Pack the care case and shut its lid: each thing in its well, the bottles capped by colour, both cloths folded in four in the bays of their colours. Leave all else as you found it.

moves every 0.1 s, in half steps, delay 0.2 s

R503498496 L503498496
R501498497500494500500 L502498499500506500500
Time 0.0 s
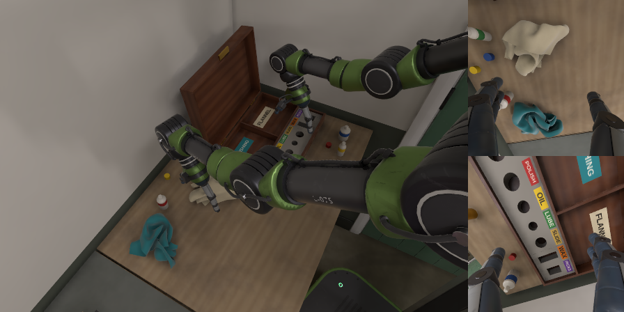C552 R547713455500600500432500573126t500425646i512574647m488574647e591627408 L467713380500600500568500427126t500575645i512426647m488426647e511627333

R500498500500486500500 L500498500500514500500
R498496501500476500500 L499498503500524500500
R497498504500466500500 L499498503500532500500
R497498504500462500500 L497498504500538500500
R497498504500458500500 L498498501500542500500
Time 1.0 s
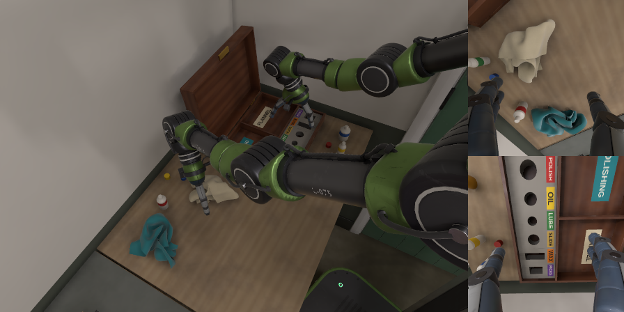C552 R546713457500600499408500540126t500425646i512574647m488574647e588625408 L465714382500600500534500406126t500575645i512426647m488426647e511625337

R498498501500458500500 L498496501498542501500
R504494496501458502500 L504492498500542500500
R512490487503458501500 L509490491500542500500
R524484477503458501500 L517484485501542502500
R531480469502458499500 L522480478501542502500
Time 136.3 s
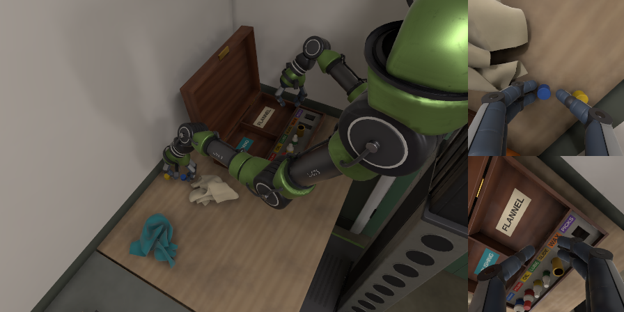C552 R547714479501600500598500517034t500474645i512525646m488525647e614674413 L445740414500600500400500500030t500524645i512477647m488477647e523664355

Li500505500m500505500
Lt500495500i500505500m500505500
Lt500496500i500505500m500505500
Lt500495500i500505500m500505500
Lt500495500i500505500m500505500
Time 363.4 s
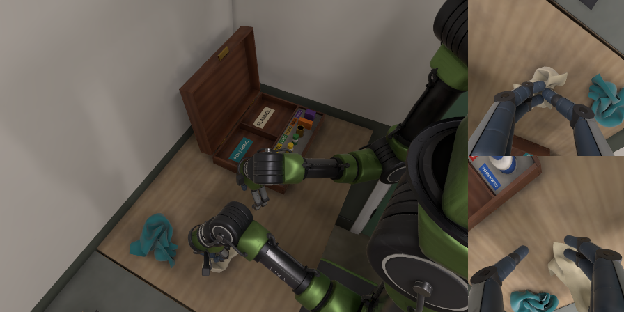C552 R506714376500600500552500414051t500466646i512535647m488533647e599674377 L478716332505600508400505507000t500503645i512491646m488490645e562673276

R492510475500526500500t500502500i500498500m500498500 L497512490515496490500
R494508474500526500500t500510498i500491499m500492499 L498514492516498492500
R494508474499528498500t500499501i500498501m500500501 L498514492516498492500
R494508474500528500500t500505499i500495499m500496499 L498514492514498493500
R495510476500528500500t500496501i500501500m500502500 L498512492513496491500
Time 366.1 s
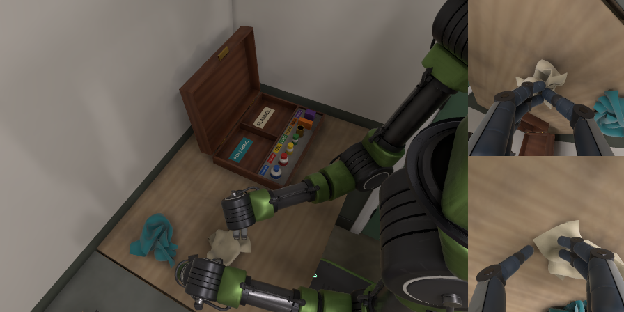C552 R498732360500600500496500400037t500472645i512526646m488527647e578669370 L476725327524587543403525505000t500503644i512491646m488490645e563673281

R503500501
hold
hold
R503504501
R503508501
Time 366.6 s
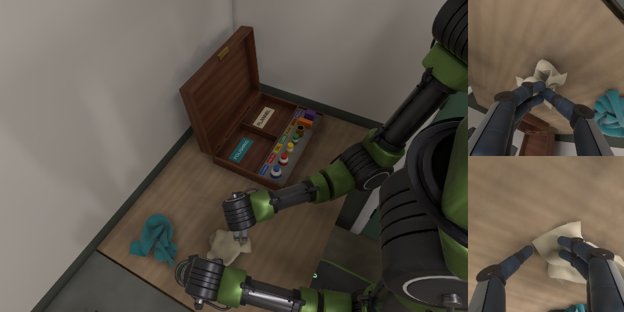C552 R498734360500600499496499400037t500472645i512526646m488527647e579669370 L476725327524587543403525505000t500503644i512491646m488490645e563673281

R503512501
R502514499
R502514499
R503514501
R503512501
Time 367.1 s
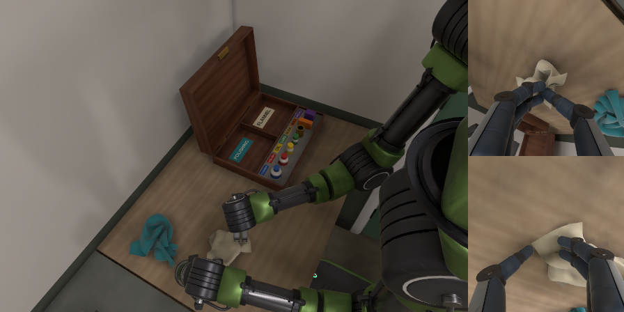C552 R498736360500600499496499400037t500472645i512526646m488527647e578669370 L476725327524587543403525505000t500503644i512491646m488490645e563673281

R503510501
R502510499
R502510499
R502510499
R503510501
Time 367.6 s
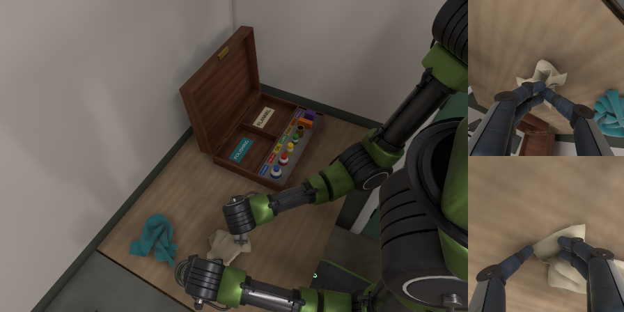C552 R498739360500600499496499400037t500472645i512526646m488527647e578669369 L476725327524587543403525505000t500503644i512491646m488490645e563673281

R503512501
R503498501
Rm500501501
hold
hold
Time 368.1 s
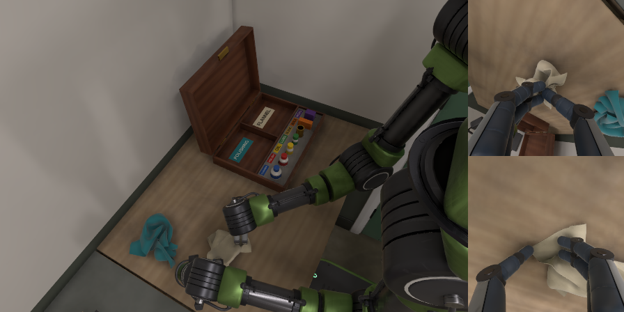C552 R498740360500600499496499400037t500472645i512526646m488526646e578669369 L476725327524587543403525505000t500503644i512491646m488490645e563673281

hold
hold
R503500501
hold
R501502502
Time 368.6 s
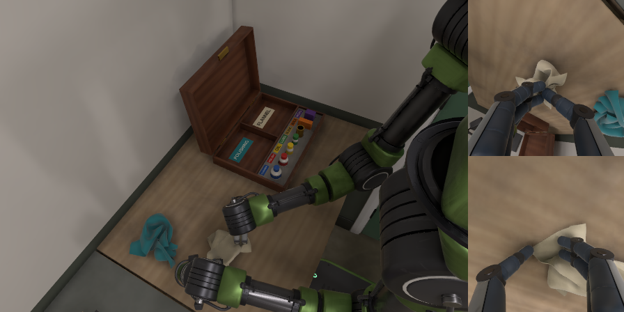C552 R498740360500600499496499400037t500472645i512526646m488527647e578669369 L476725327524587543403525505000t500503644i512491646m488490645e563673281

R503504501
R503504501
hold
Rm500501501
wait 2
Rt500504500i500497500m500497500
Rt500505500i500496500m500495500
hold
Rt500505500i500496500m500496500
R504504503t500505500i500496500m500496500
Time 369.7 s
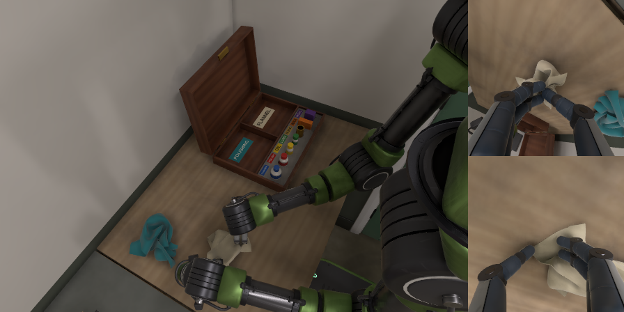C552 R497740360500600499496499400033t500475645i512524646m488525646e578669369 L476725327524587543403525505000t500503644i512491646m488490645e563673281

Rt500505500i500496500m500496500
Rt500505500i500496500
Rt500505500i500496500m500496500
R503506501t500505500i500496500
Rt500505500i500496501m500497501
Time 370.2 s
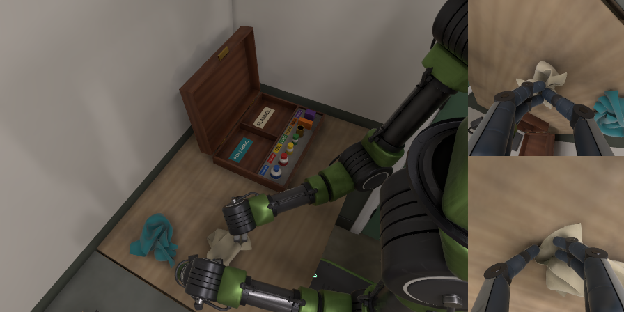C552 R497740360500600499496499400021t500482645i512519646m488521646e578669369 L476725327524587543403525505000t500502644i512491646m488490645e563673281

R503504501t500505500i500496501m500497501
Rt500505500i500496500m500497501
Rt500505500i500495500m500496501
Rt500505500i500495500m500496500
Rt500505500i500495500m500496500
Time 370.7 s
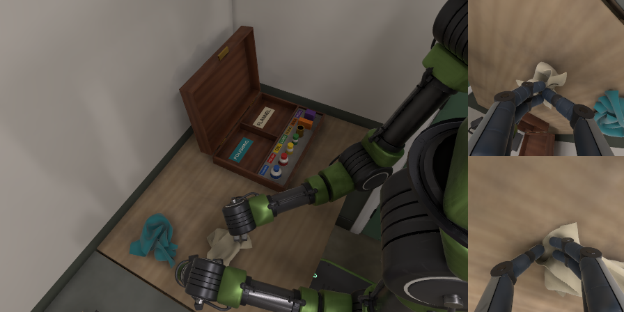C552 R497740360500600499496499400008t500489645i512513647m488516646e578669369 L476725327524587543403525505000t500502644i512491646m488490645e563673281

Rt500505500i500495500m500496500
Rt500505500i500495500
Ri500495500m500497501
Ri500495500m500496501
Ri500494499m500496500
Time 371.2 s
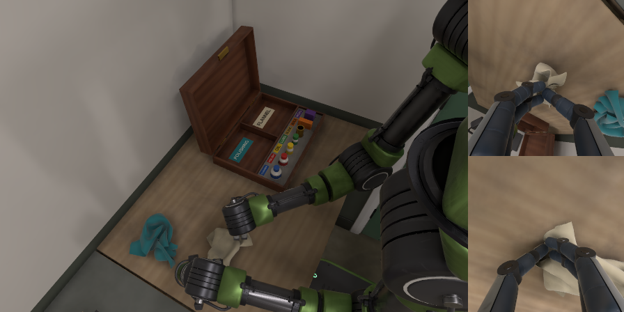C552 R497740360500600499496499400000t500496646i512507647m488511646e578669369 L476725327524587543403525505000t500502644i512491646m488490645e563673281

Ri500494499m500495500
Rm500495500
Rm500495500
R504504503m500494500
R506502504i500496499m500494500
R506496504t500505498m500498499
R505490502t500508496i500494497m500496497
R504482503t500511494i500491496m500493496
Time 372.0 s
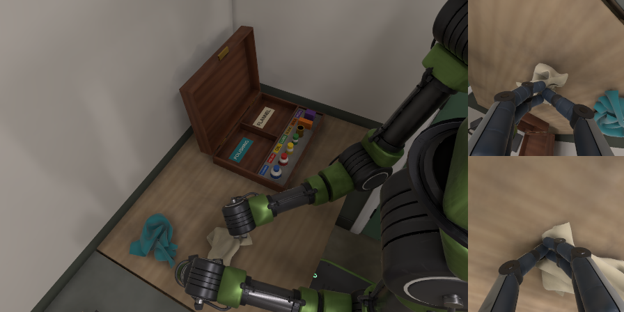C552 R497740360500600499496499400000t500495647i512504648m488505647e578669369 L476725327524587543403525505000t500502644i512491646m488490645e563673281

R504470503t500511495
R505462506
R508458512
R512456514
R512458519
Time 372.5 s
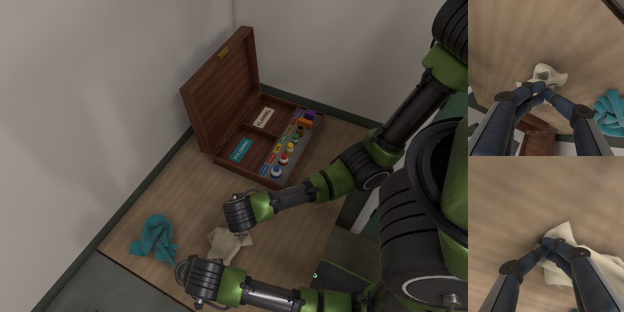C552 R498735361500600499496499400000t500497646i512503647m488504646e579669370 L476725327524587543403525505000t500502644i512491646m488490645e563673281

R513460521
R513468521t500497499i500501499m500500501
R513478516m500500501
R509488509m500499500
R504494504t500503499i500498499m500498499
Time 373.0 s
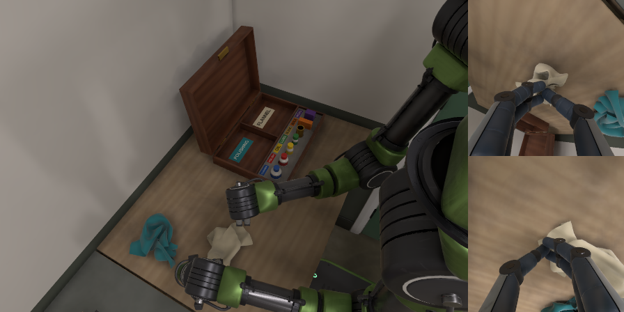C552 R500726364500600499496499400000t500496646i512503647m488504647e582670372 L476725327524587543403525505000t500502644i512491646m488490645e563673281

Rt500506498i500496499m500496498
hold
Rt500503499i500498499m500498499
Rt500501499i500499499m500499499
hold
Rt500502499
R499500494t500497500i500503500m500503500
R496502488t500486501i500514501m500514501
R493506481496500500500t500477500i500519500m500519500
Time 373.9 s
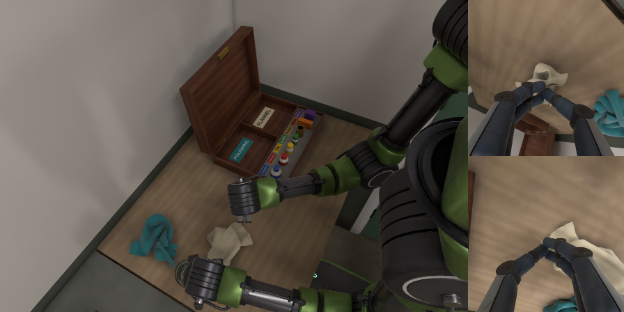C552 R501725366500600499496499400000t500495645i512504646m488504646e583671372 L476725327524587543403525505000t500502644i512491646m488490645e563673281

R490510480488500499500t500479500i500521500m500521500
R491510482i500515500
R495510489492498502500
R499506494
R501502497498500501500
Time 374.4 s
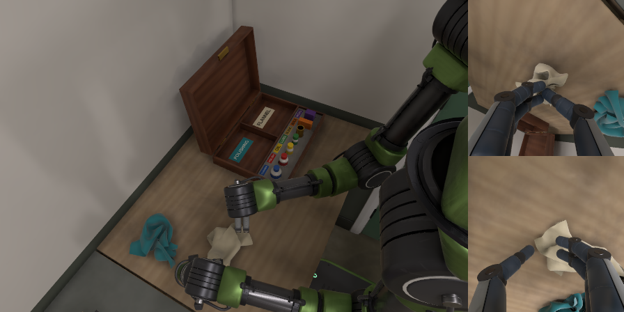C552 R499727362500600495496495400037t500472645i512526647m488526647e581670371 L476725327524587543403525505000t500502644i512491646m488490645e563673281

hold
hold
hold
hold
hold
hold
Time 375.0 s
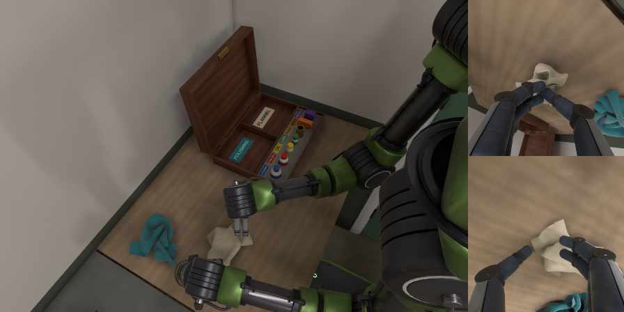C552 R498727361500600494496494400042t500470645i512529647m488529647e581670371 L476725327524587543403525505000t500502644i512491646m488490645e563673281

R504500503
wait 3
R495512494
R488526490498500501500
R488536490
R495536494
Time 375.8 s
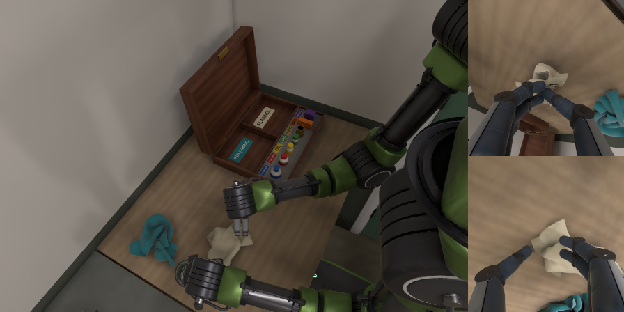C552 R498729361500600494496494400042t500470645i512529647m488529647e580670371 L476725327524587543403525505000t500502644i512491646m488490645e563673281

R501526497
hold
R503502501
hold
hold
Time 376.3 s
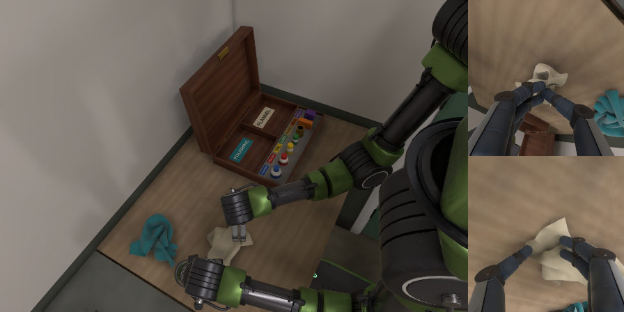C552 R496735360500600493496493400042t500470645i512529647m488529647e578669371 L476725327524587543403525505000t500502644i512491646m488490645e563673281

R503502501
R503506501
R503510501
R503512501
R503512501
R503512501
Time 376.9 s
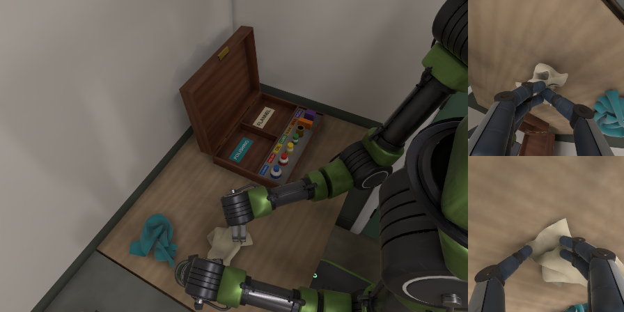C552 R496736360500600493497493400042t500470645i512529647m488529647e578669371 L476725327524587543403525505000t500502644i512491646m488490645e563673281

R502510499
R500510500
R502510499
R503510501
R503510501
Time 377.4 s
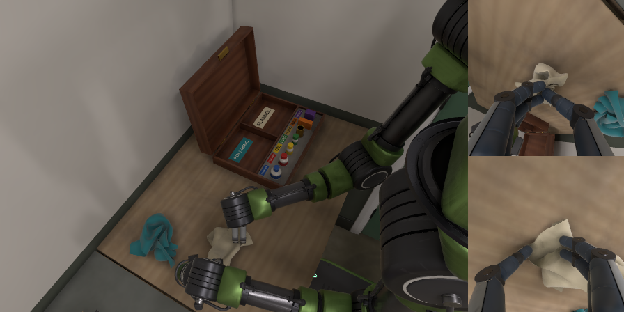C552 R496739360500600493497493400042t500470645i512529647m488529647e578669370 L476725327524587543403525505000t500502644i512491646m488490645e563673281

R503510501
R503498501
hold
R502498499t500499501
hold
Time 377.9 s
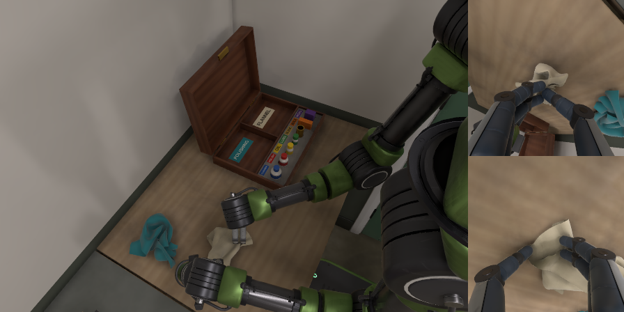C552 R496739360500600493496493400042t500470645i512529647m488529647e578669370 L476725327524587543403525505000t500502644i512491646m488490645e563673281

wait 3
R503502501
R503504501
hold
R503506501
Rt500499500
hold
hold
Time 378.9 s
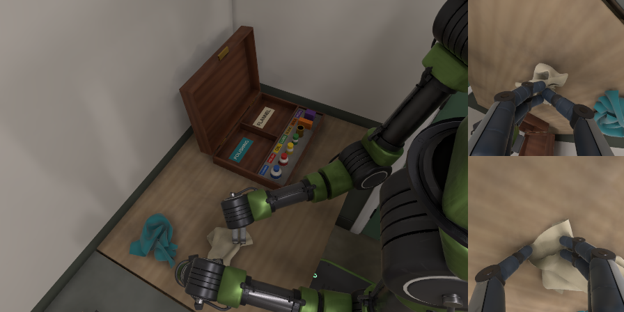C552 R496739360500600493496493400042t500470646i512529647m488529647e578669370 L476725327524587543403525505000t500502644i512491646m488490645e563673281

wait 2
Rt500504501i500495500m500495500
Rt500504500
Rt500505500i500495500m500495500
R504504498t500505500i500495500m500495500
Ri500495500m500495500
Rt500504501i500495500m500495500
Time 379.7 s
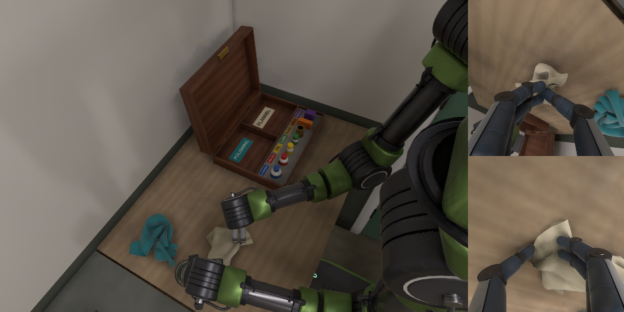C552 R496740360500600493496493400034t500474645i512525647m488525647e578669370 L476725327524587543403525505000t500502644i512491646m488490645e563673281

Rt500504501i500494500m500494500
Rt500504501i500494500m500494500
Rt500505500i500494500m500494500
Rt500505500i500494500m500493500
Rt500505500i500494500m500493499
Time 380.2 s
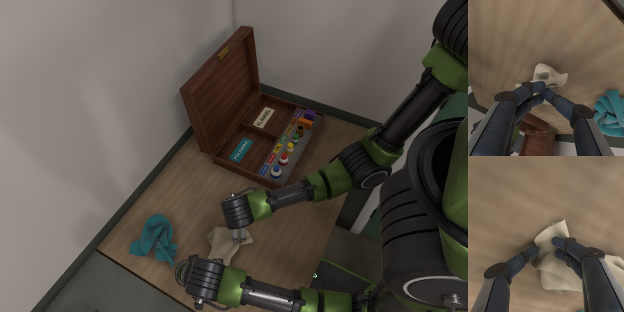C552 R496739360499600493497493400020t500481646i512516647m488520647e578669370 L476725327524587543403525505000t500502644i512491646m488490645e563673281

Rt500505500i500494500m500497499
Rt500505500i500494500
Rt500505500i500494499
R504504503t500505500i500493499
R504506503t500506499i500493499
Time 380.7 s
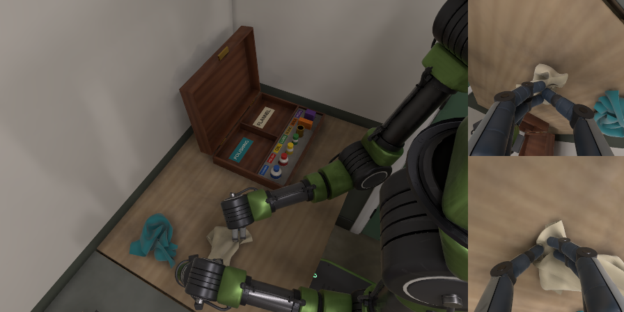C552 R496740360499600493497492400008t500489646i512509647m488518647e578669370 L476725327524587543403525505000t500502644i512491647m488490645e563673280

Rt500506499i500496499
Rt500506500i500499499
Rt500502500i500497499
Rt500504498i500494498m500496499
Rt500507496i500490497m500492498
Rt500508496
Ri500490496m500493498
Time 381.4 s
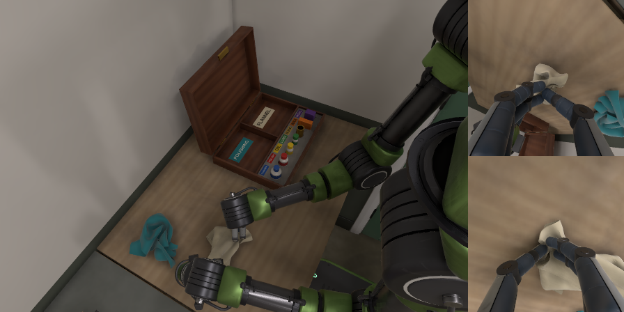C552 R496740360499600492497492400002t500494646i512508648m488518647e578669370 L476725327524587543403525505000t500502644i512491647m488490645e563673281

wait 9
R504504503
hold
hold
hold
hold
R505502502
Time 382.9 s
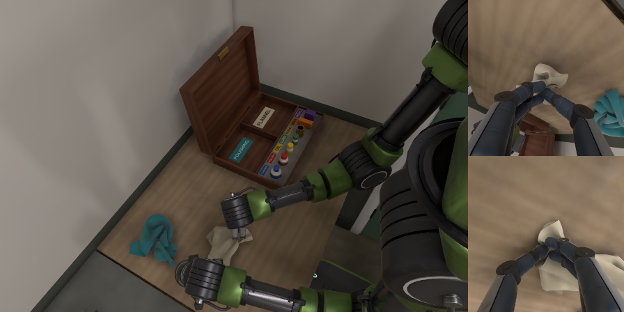C552 R496740360500600493496493400000t500495645i512507647m488511645e577669370 L476725327524587543403525505000t500502644i512491646m488490645e563673281

R504500500
R504496500
R503490501
R503484501
R503478501
R504472503
R505468506
R508464512
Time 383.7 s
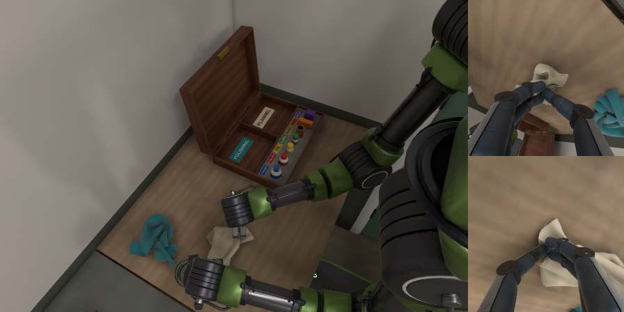C552 R496737360500600493497493400000t500495645i512507647m488510645e578669371 L476725327524587543403525505000t500502644i512491646m488490645e563673281

R510462515
R511460517
R513462521
R513468521
R513476518
